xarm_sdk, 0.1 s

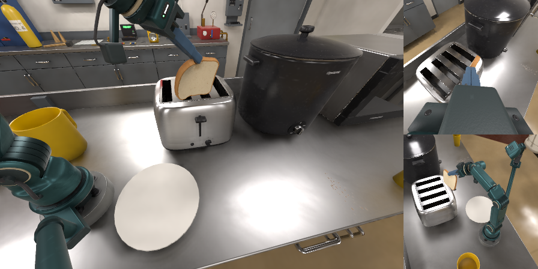R 341 -154 1223, 76 -8 -65, -17 -98 -7, 0. Camera 68 -354 1310, 59 40 -70, 56 -83 0
arm.set_servo_cartesian([341.5, -153.8, 1223.0, -173.6, -49.4, -14.4])
arm.set_gripper_position(0)

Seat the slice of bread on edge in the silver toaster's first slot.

arm.set_servo_cartesian([343.1, -129.4, 1222.1, -175.2, -48.9, -0.2])
